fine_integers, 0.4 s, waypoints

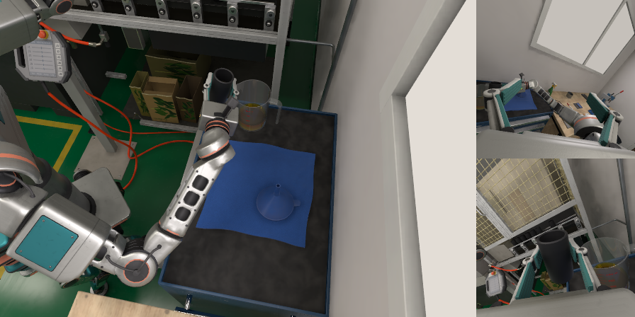R 680 -252 227, 58 81 -11, 76 -59 -27, 58. L 353 -50 531, 20 -98 -7, -95 -21 25, 144. Camera 335 -862 949, 28 43 -86, 83 -56 -1
68044,-25237,22740,-17908,-6197,-13930,5785,35344,-5006,53115,15041,-9403,11407,14400

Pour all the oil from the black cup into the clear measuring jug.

70931,-22474,21760,-17728,-5792,-13280,4810,35301,-5002,53122,15028,-9409,11404,14400
